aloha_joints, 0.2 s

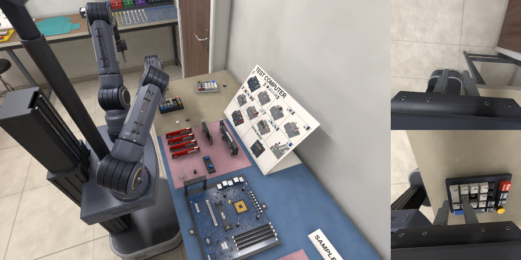R joints -57 81 27 52 -37 85 -5, 267 304 48, 0 -19 -98, 100 1 0, 28. L joints 68 16 -22 79 6 66 0, 100 680 133, 0 0 -100, 100 -1 0, 29. Torso joints 505. Base. Camera 206 -588 770, 18 64 -74, 95 -30 -2
[1.180, 0.271, -0.383, 1.384, 0.100, 1.154, 0.003, 0.26, -1.003, 1.411, 0.479, 0.899, -0.653, 1.480, -0.092, 0.25, 0.505, 0.000, 0.000, 0.000]

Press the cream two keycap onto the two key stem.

[1.180, 0.272, -0.383, 1.383, 0.100, 1.155, 0.003, 0.26, -1.002, 1.414, 0.478, 0.901, -0.653, 1.476, -0.093, 0.25, 0.505, 0.000, 0.000, 0.000]
